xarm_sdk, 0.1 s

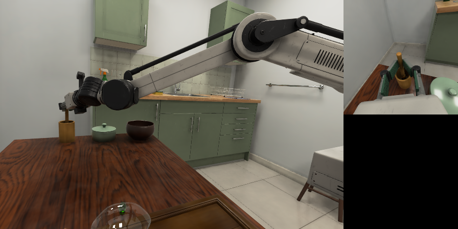R 756 835 897, 86 36 -36, 40 -92 2, 13. Base. Camera -81 771 1032, 88 -45 -17, -44 -89 8
arm.set_servo_cartesian([756.5, 834.9, 897.4, 177.0, -69.0, 26.0])
arm.set_gripper_position(87)
base.move(0.0, 0.0, 0.0)

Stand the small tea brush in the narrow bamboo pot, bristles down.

arm.set_servo_cartesian([756.1, 834.7, 887.1, 177.1, -68.9, 26.0])
arm.set_gripper_position(1)
